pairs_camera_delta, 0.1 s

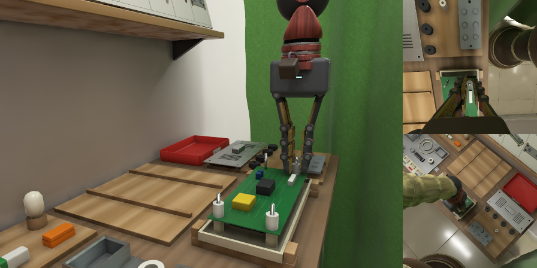R 174 48 521, 4 97 22, 89 7 -46, 13. Camera 1056, -3 -97 -22

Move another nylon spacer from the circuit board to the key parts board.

position x=-1 y=-7 z=-2 grip=-3
